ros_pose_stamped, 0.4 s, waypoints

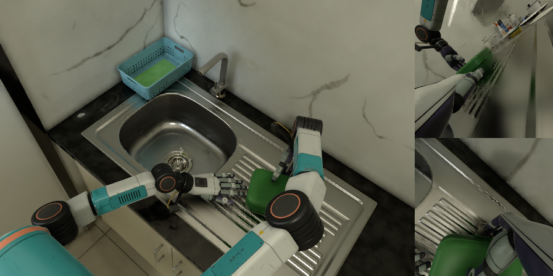R 506 -570 68, -43 42 -80, 51 -61 -60, 84, tips 15 -2 122, 21 96 121, 4 97 123, -12 98 119, -28 96 101. L 474 -367 -25, 0 -38 -93, 1 93 -38, 26, tips 55 -104 74, 27 -140 92, 4 -150 97, -17 -141 93, -40 -121 80. Camera -24 -221 1025, 58 -11 -81, -9 -99 6
right_pose: {position: {x: 0.5065, y: -0.5704, z: 0.0677}, orientation: {x: -0.887, y: -0.334, z: 0.135, w: 0.289}}
right_gripper: {position: 0.0842}
right_thumb: {thumb_x: 0.0152, thumb_y: -0.0023, thumb_z: 0.1220}
right_index: {index_x: 0.0213, index_y: 0.0965, index_z: 0.1212}
right_middle: {middle_x: 0.0043, middle_y: 0.0974, middle_z: 0.1226}
right_ring: {ring_x: -0.0124, ring_y: 0.0979, ring_z: 0.1195}
right_little: {little_x: -0.0282, little_y: 0.0963, little_z: 0.1013}
left_pose: {position: {x: 0.4744, y: -0.3674, z: -0.0250}, orientation: {x: -0.003, y: -0.981, z: 0.193, w: 0.001}}
left_gripper: {position: 0.0260}
left_thumb: {thumb_x: 0.0555, thumb_y: -0.1040, thumb_z: 0.0744}
left_index: {index_x: 0.0270, index_y: -0.1404, index_z: 0.0921}
left_middle: {middle_x: 0.0043, middle_y: -0.1495, middle_z: 0.0965}
left_ring: {ring_x: -0.0173, ring_y: -0.1414, ring_z: 0.0931}
left_little: {little_x: -0.0396, little_y: -0.1210, little_z: 0.0803}

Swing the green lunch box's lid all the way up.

right_pose: {position: {x: 0.5011, y: -0.5704, z: 0.0733}, orientation: {x: -0.886, y: -0.334, z: 0.137, w: 0.292}}
right_gripper: {position: 0.0843}
right_thumb: {thumb_x: 0.0153, thumb_y: -0.0023, thumb_z: 0.1220}
right_index: {index_x: 0.0212, index_y: 0.0967, index_z: 0.1205}
right_middle: {middle_x: 0.0043, middle_y: 0.0976, middle_z: 0.1226}
right_ring: {ring_x: -0.0124, ring_y: 0.0978, ring_z: 0.1197}
right_little: {little_x: -0.0282, little_y: 0.0962, little_z: 0.1009}
left_pose: {position: {x: 0.4725, y: -0.3752, z: -0.0250}, orientation: {x: -0.003, y: -0.981, z: 0.194, w: 0.000}}
left_gripper: {position: 0.0259}
left_thumb: {thumb_x: 0.0554, thumb_y: -0.1044, thumb_z: 0.0745}
left_index: {index_x: 0.0269, index_y: -0.1402, index_z: 0.0917}
left_middle: {middle_x: 0.0042, middle_y: -0.1503, middle_z: 0.0957}
left_ring: {ring_x: -0.0175, ring_y: -0.1415, ring_z: 0.0936}
left_little: {little_x: -0.0396, little_y: -0.1212, little_z: 0.0802}
